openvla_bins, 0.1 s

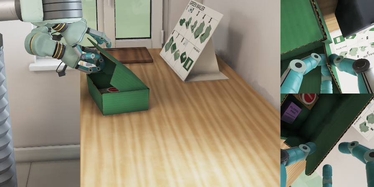R -128 -152 1464, 69 39 61, 48 -88 1, 44, tips 0 -30 147, 26 15 147, -26 15 147. L -145 -107 1650, 86 26 43, -40 -19 90, 0, tips 0 11 147, 7 -2 146, -4 -4 146. Base. Camera 1355, 0 -94 -34

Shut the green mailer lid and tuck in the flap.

127 126 133 129 129 128 80 128 128 128 128 128 128 128 128 128 128 128 128 128 128 128 0 128 128 128 128 128 128 128 128 128 128 128 128
